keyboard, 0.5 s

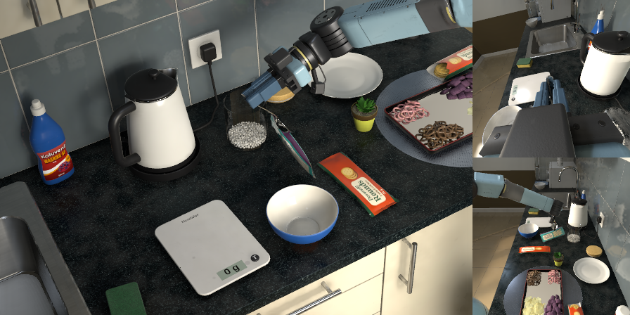R -46 1008 1303, -82 38 -44, -47 0 88, 12. Camera 1245, -5 67 74, 100 8 0

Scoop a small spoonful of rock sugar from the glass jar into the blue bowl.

> d10 r5 w6 k2 j4 x12
